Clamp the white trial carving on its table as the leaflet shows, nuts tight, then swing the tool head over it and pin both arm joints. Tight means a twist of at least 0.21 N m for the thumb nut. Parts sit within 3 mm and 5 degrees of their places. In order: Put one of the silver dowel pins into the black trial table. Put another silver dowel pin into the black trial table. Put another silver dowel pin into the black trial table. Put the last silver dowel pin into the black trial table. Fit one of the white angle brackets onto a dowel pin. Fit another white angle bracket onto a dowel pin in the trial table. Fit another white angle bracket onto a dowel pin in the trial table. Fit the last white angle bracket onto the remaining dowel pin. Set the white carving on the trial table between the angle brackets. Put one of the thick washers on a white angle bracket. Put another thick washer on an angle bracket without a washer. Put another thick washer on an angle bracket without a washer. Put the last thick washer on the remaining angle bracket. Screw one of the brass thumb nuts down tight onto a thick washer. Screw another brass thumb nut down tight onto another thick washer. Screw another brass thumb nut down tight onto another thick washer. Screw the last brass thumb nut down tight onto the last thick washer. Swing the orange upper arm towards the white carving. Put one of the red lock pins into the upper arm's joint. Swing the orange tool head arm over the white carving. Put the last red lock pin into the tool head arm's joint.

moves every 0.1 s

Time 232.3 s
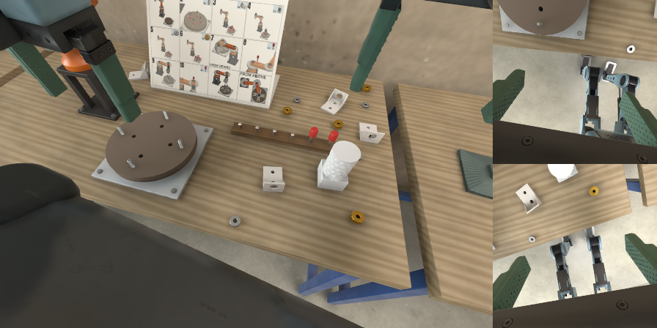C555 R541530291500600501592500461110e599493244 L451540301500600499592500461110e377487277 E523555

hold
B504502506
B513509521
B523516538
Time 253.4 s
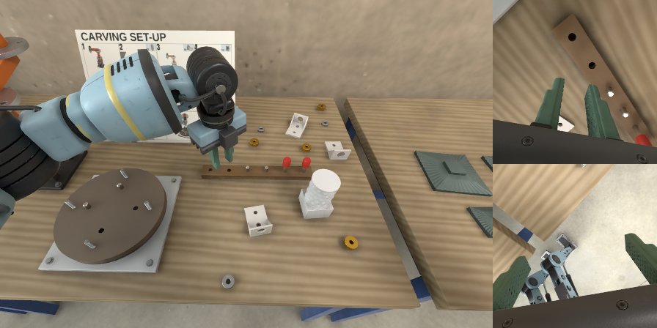C550 R618566258500600500582500443110e641540191 L487595331500600499576500565026e417548294 E500550

L542510518501494500500
L533515514501495500500
L520514509
L507508504
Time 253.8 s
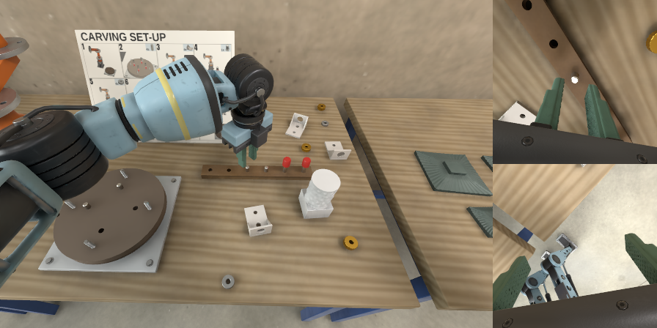C550 R618566258500600500582500443110e641540191 L500601336500600500573500569026e434549295 E500550

hold
hold
L500500500
L500504500500499500500
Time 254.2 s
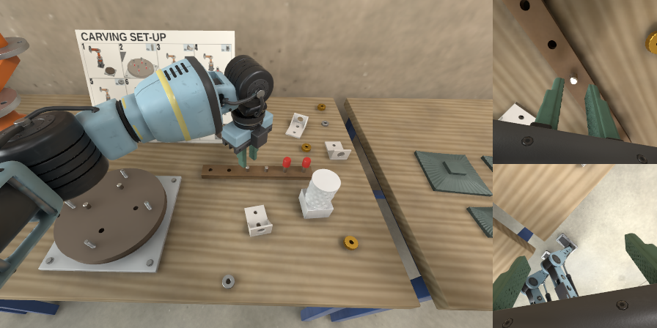C550 R618566258500600500582500443110e641540191 L500601336500600500573500569026e434550295 E500550

L500513499500497500500
L500518499
L500518499
L500513500
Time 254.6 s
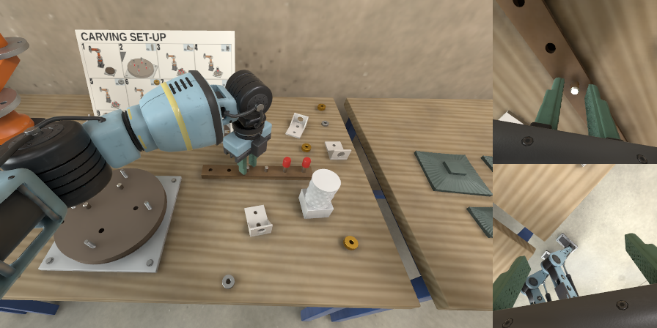C550 R618566258500600500582500443110e641540191 L500608336500600500571500571026e434553295 E500550

hold
L500501500
hold
hold
L500500500500499500474
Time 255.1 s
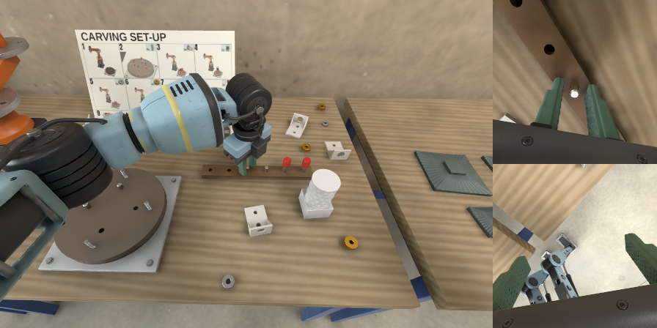C550 R618566258500600500582500443110e641540191 L500609336500600500571500571026e434554295 E500550

hold
hold
hold
hold
hold
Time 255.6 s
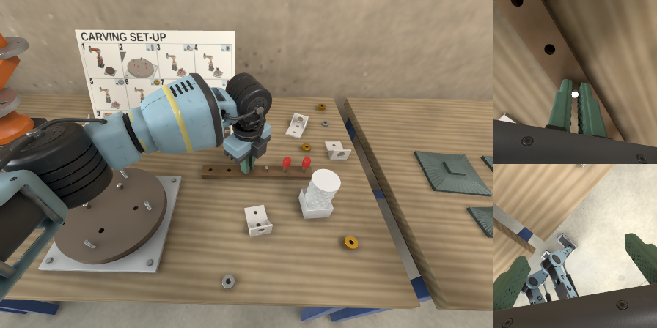C550 R618566258500600500582500443110e641540191 L500609336500600500570500571009e434554295 E500550

L499493500
L499481500
L490472498
L475468496500498500500
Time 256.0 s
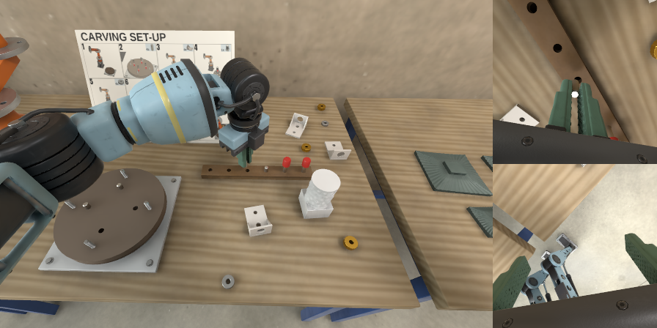C550 R618566258500600500582500443110e641540191 L496600335500600500570500571009e431550295 E500550

L460473494499496500500
L451483492499495500500
L447492491499495500500
L446497491499495500500
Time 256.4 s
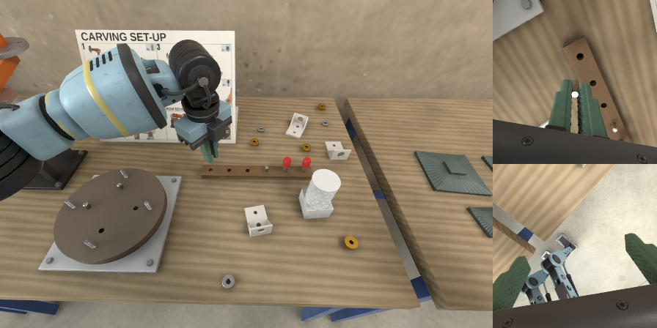C550 R618566258500600500582500443110e641540191 L475593332500600500565500576009e412548292 E500550

L447499489499495500500
L448500487500495500500
L449500482500494500500
L452500476499494501500
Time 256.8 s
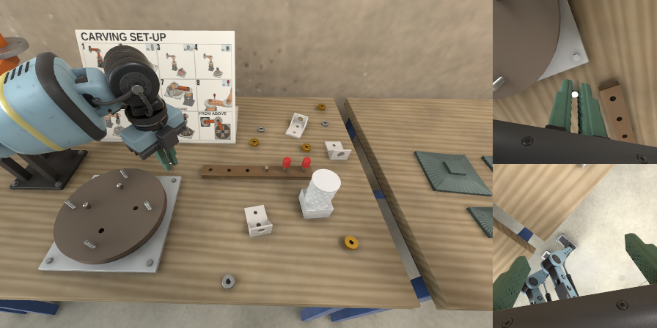C550 R618566258500600500582500443110e641540191 L452593325501600500558499582009e391548283 E500550

L459501468499495501500
L470501459500496500500
L480504457500496500500
L487510464499497500500
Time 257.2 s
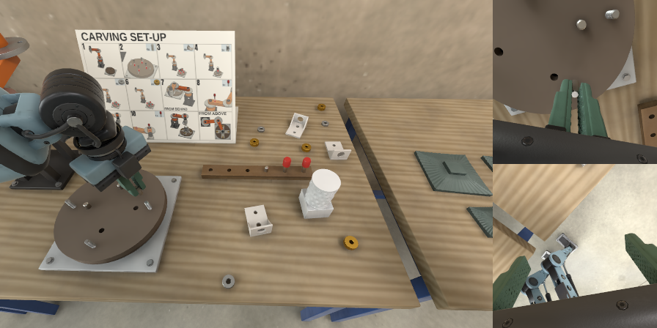C550 R618566258500600500582500443110e642540191 L440595308500600501553499585009e375549270 E500550

L493510477e487500486
L498506490
L500501498
hold
hold
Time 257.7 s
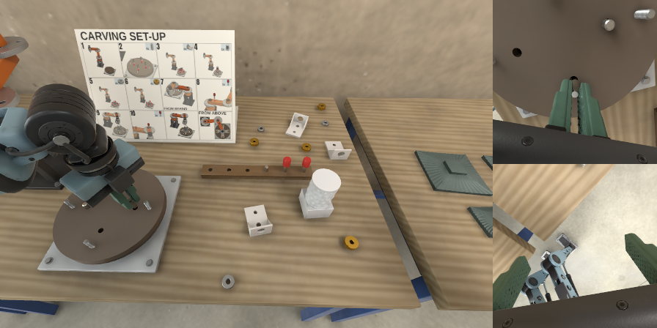C550 R618565258500600500582500443110e641540191 L438596303500600500552500585009e371548265 E500550

L499504500
L499507499
L499511499
L500512500
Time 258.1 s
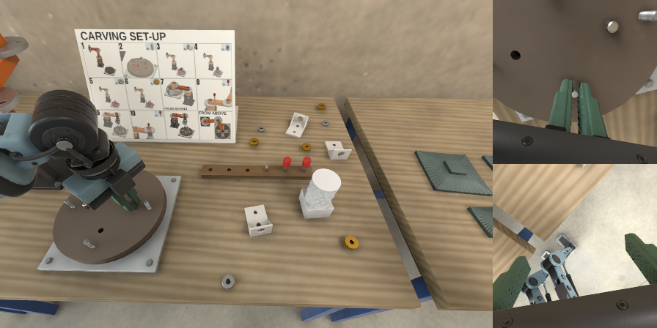C550 R618565258500600500582500443110e642540191 L438599303500600499552500585009e371550265 E500550

L500508500
hold
hold
L500501500500500501517
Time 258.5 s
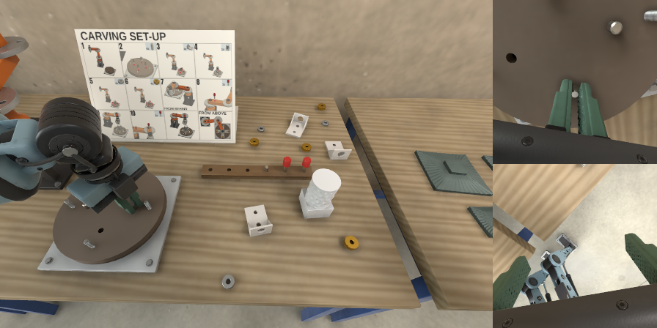C550 R618565258500600500582500443110e642540191 L438601303501600500552500585009e371550265 E500550

hold
hold
hold
L500498500
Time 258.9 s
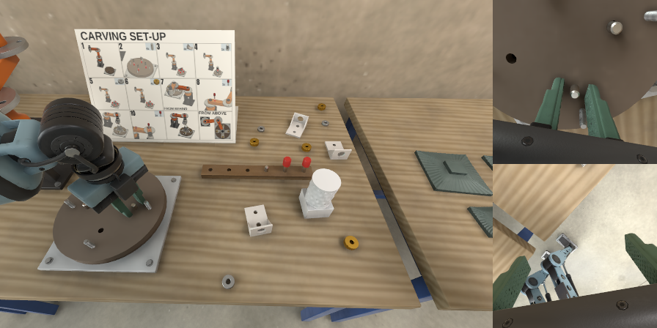C550 R618565258500600500582500443110e642540191 L438601303500600500552501585026e371551265 E500550

L501488501
L504477503
L516476512
L529481521
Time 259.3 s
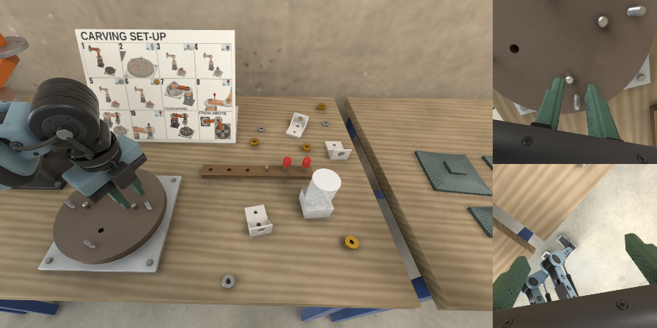C550 R618565258500600500582500443110e642540191 L441594306500600500552500585026e374548269 E500550

L539489525
L543497525
L545500523e540497529
L547500521
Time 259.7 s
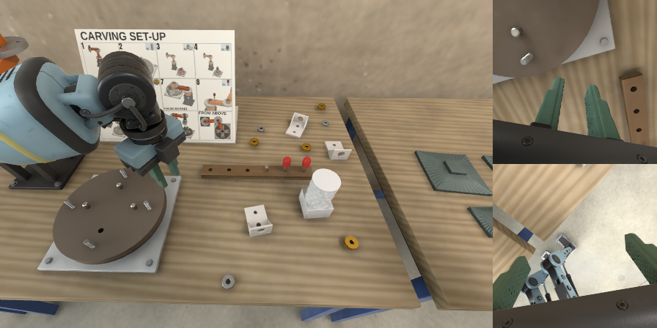C550 R618565258500600500582500443110e642540191 L459591316499600499552501585026e391548283 E500550

L548500520
L548501519501500499500
L547500518
L547500517
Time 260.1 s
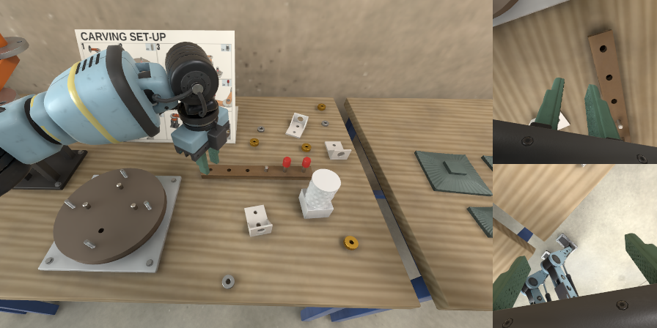C550 R618565258500600500582500443110e642540191 L480591325500600500552500585026e411547292 E500550

L548502517
L548504517
L547508517
L544513516
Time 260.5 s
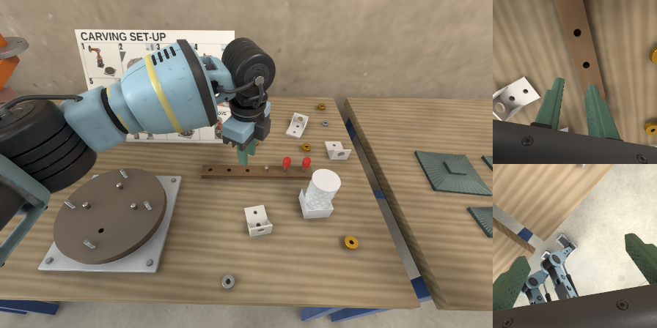C550 R618565258500600500582500443110e641540191 L502593332500600499552501585026e434546296 E500550

L533519512
L520522508
L509515504
hold
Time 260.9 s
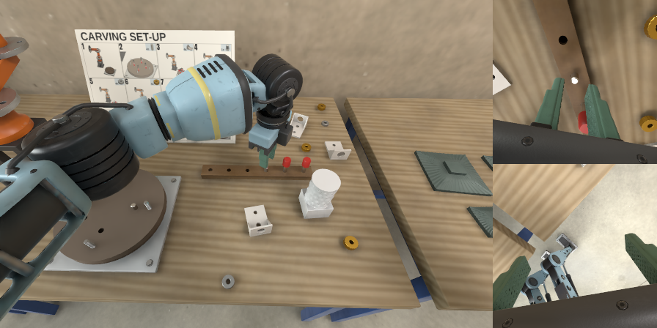C550 R618565258500600500582500443110e641540191 L512601336500600500552500585026e446548295 E500550

hold
hold
L499510500500498500500
L499518499499497500500
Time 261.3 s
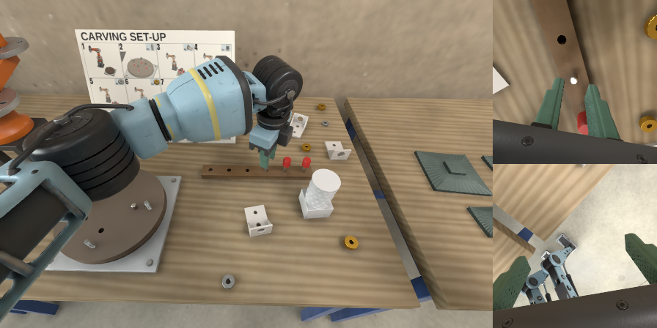C550 R618565258500600500582500443110e641540191 L512602336500600500551500586026e446549295 E500550

L500520499
L500516500
L500510500
hold
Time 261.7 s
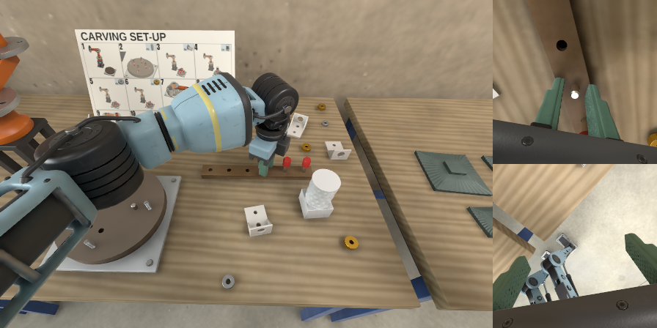C550 R618565258500600500582500443110e641540191 L512609336500600499550501587026e447553294 E500550

hold
L500500500501500500474
hold
hold
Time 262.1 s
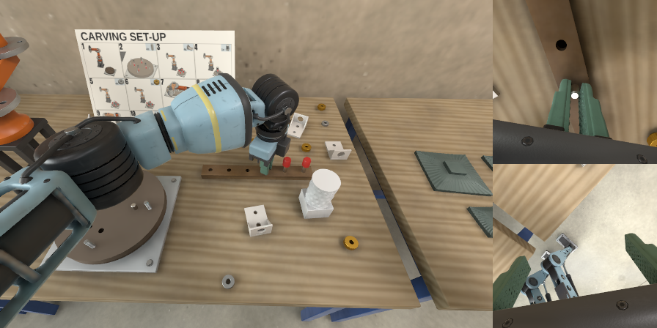C550 R618565258500600500582500443110e641540191 L512609336500600500550500587009e446553294 E500550

hold
L500498500
L499487499
L497475497
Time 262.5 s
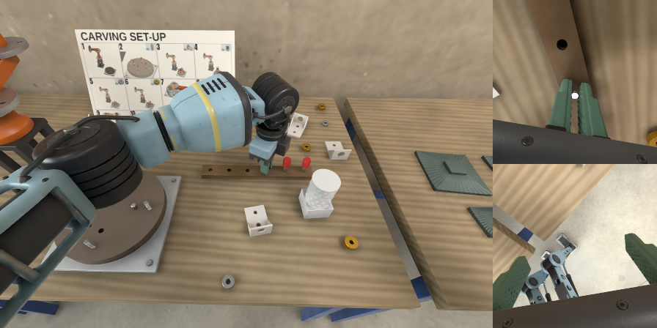C550 R618565258500600500582500443110e641540191 L512607335500600500550500587009e446551294 E500550

L485470489499503500500
L471472480499507500500
L461480474500509500500
L457488469499510500500
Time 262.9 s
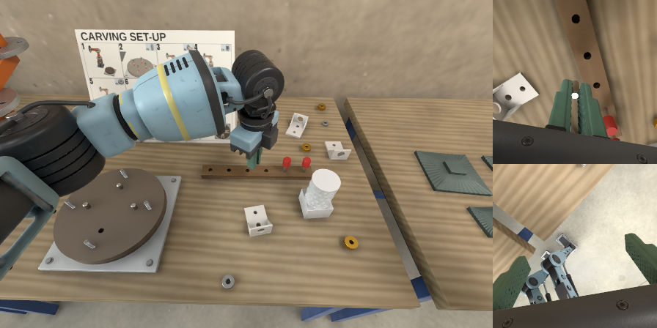C550 R618565258500600500582500443110e641540191 L501595328500600501557499582009e430548296 E500550

L456494468499510500500
L455497468499511500500
L455499467499511501500
L455501467499510501500
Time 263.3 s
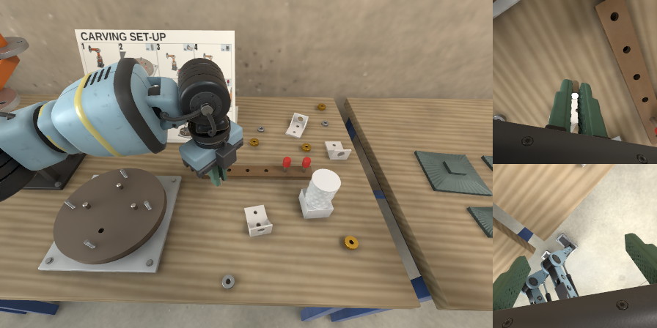C550 R618565258500600500582500443110e641540191 L481593314500600501570499572009e408548291 E500550

L455501468499510500500
L455501469499511500500
L454501469499511501500
L453501470499510501500
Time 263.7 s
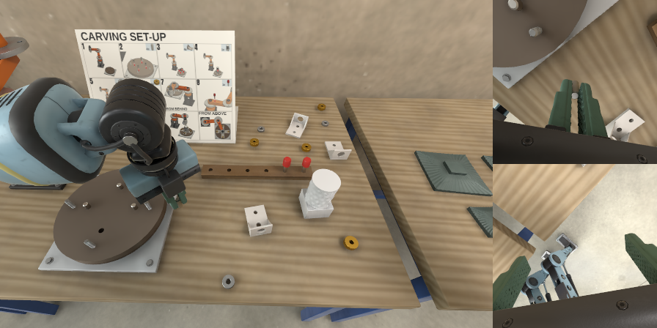C550 R618565258500600500582500443110e642540191 L461594300500600500580500560009e387549280 E500550

L452500473499509500500
L450500477499508500500
L448501485500506500500
L448502493500504501500
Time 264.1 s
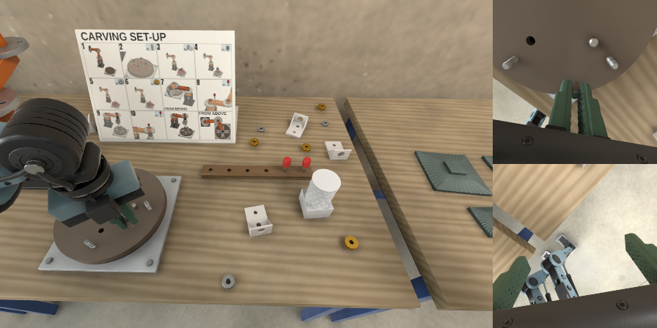C550 R618565258500600500582500443110e641540191 L439594291501600500587499550009e368547261 E500550

L457507499
L468512502
L482509502
L494503501500500500500
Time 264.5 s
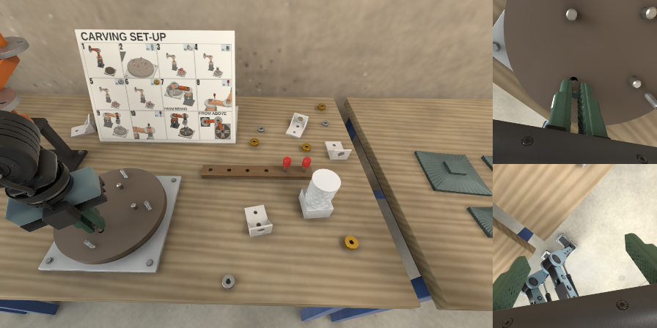C550 R618565258500600500582500443110e642540191 L425597291500600500587500549009e360546249 E500550

hold
hold
L501503500500501500500
L501506499499501500500
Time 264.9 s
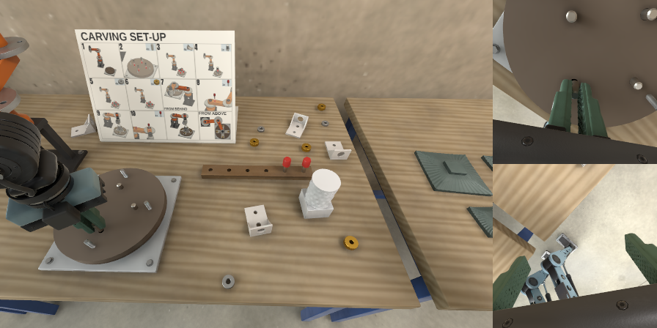C550 R618565258500600500582500443110e642540191 L425598291500600500588500548009e360546249 E500550

L501510499
L500512500
L501510500
hold
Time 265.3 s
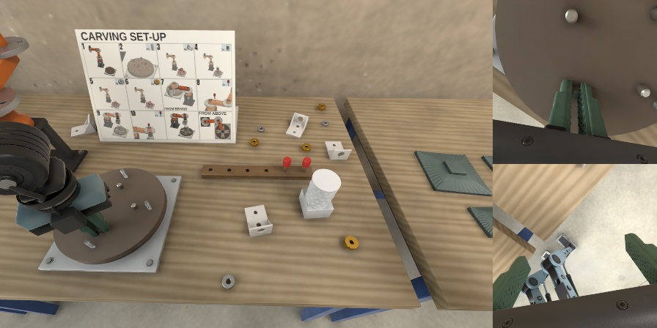C550 R618565258500600500582500443110e642540191 L425602291500600499588501548009e360548249 E500550

hold
L501501500500500500540
L501501500500500500540
L501501500500500499540
L501501501500500499540
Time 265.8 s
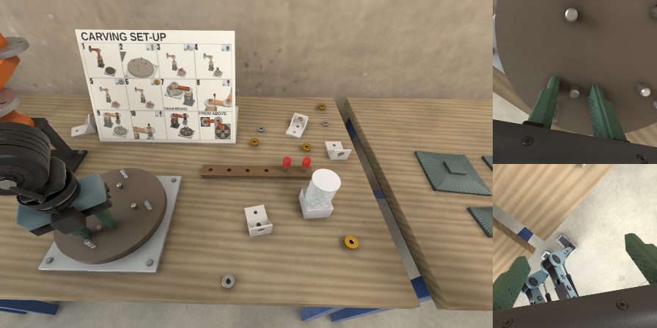C550 R618565258500600500582500443110e642540191 L425602291500600499588500548042e360548249 E500550

L500501501500500500527
hold
L500498500
L501487500500499500500e500492502
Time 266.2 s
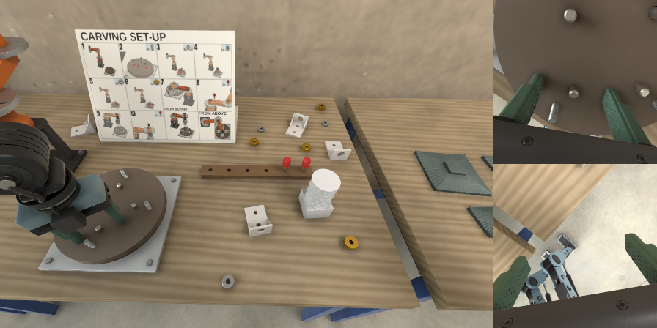C550 R618565258500600500582500443110e642540191 L425601291500600499588500548069e360548249 E500550

L505475500500495500500
L519470502500481500500
L534473503500467500500
L541481504500460500500
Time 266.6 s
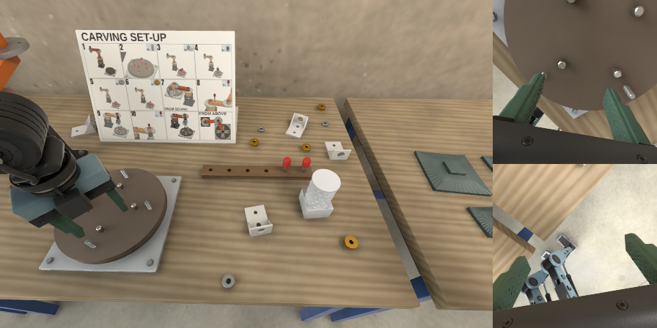C550 R618566258500600500582500443110e642540191 L433590292500600500572500570069e365545257 E500550

L543490504499458500500e528499539
L543496505500457500500e530499537
L543498505500456500500e534501535
L544499504500455500500e537503533
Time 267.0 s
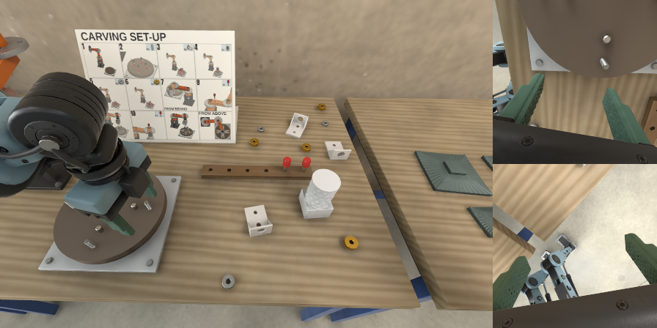C550 R618565258500600500582500443110e642540191 L452587293500600499514501599069e378545274 E500550

L545500504500455500500e536502530
L544501504500456499500
L544500504500456499500
L544500504500455500500
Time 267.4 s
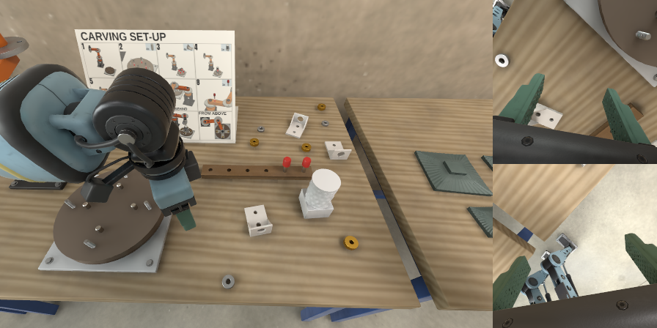C550 R618565258500600500582500443110e642540191 L472587295501600499449501586069e396546286 E500550

L543500504500455500500e542496519
L544502504501456500500e539488516
L544503505501456500500e541488514
L544508505500455500500e542497511
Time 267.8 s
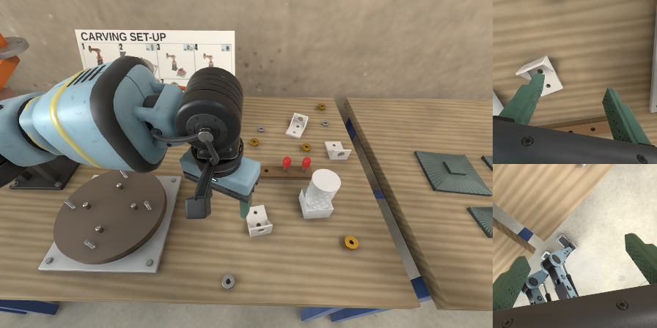C550 R618565258500600500582500443110e642540191 L491588297500600500406500535069e414542294 E500550

L542515504500457499500
L532522503500467499500
L521527502500478500500
L510519501501489500500
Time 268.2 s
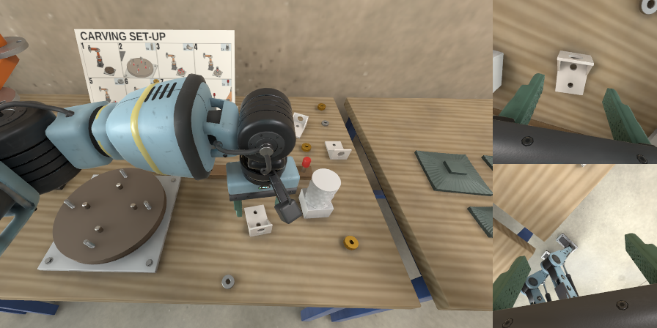C550 R618565258500600500582500443110e641540191 L505597298500600499401500485069e428547295 E500550

L503507500
hold
L499500500500500500500
L500501500
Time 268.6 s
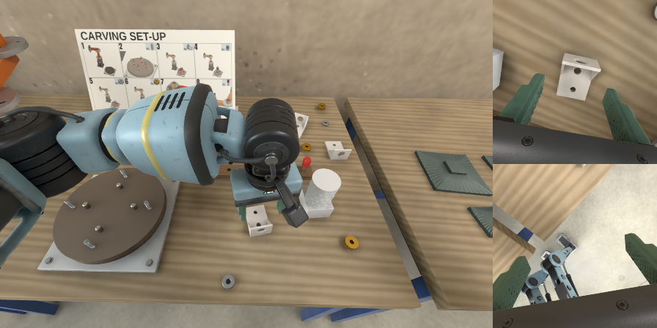C550 R618565258500600500582500443110e642540191 L506598298500600500402500482069e429548295 E500550

L498509500
L496519499499500500500
L496523499
L499523500
